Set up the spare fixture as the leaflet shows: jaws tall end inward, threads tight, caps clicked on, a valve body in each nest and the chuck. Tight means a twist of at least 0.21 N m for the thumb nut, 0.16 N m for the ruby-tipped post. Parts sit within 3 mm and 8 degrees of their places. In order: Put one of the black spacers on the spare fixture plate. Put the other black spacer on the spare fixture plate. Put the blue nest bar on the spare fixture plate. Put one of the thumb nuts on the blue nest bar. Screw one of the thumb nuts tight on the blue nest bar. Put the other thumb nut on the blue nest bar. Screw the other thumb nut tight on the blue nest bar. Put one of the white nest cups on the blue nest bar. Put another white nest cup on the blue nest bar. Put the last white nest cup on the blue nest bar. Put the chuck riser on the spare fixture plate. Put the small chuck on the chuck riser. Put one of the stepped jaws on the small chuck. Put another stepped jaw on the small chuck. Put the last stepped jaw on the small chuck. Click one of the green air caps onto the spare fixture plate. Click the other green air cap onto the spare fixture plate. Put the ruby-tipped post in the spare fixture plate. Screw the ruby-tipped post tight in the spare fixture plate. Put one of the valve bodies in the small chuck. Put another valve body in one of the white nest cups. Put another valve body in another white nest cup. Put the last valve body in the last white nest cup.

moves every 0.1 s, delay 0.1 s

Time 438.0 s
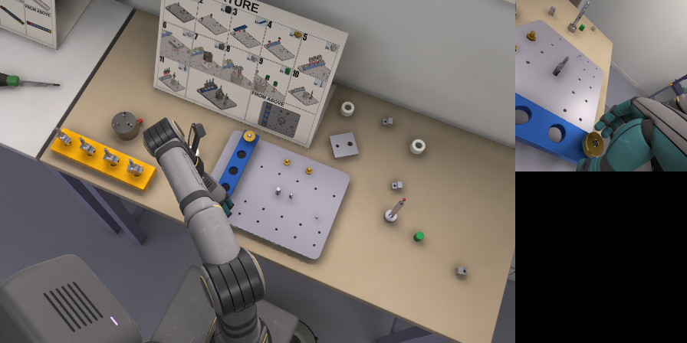C568 R480765342500600500574500433040t513513605i518565605m504565605e493704288

R501500500500489500500
R501500500500476500500
R501499500500460500500
R501499500500447500500
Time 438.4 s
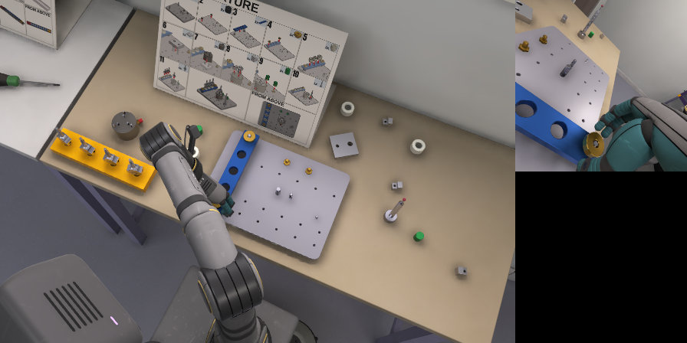C568 R480765342500600500584500445040t513513605i518565605m504565605e492703286

R501499500500439500500
R501499500500437500500
R501499500500436500500e484506430
R501499499500436500500
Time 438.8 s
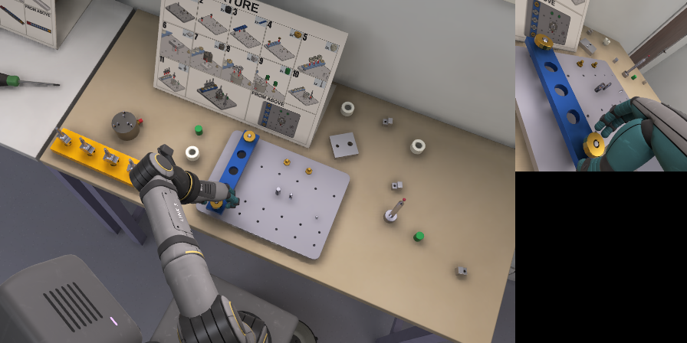C568 R480765342499600500600501508040t513513605i518565605m504565605e485702269

R501499499500436500500
R501499500500436500500
R501499500501436500500
R501499501501436500500
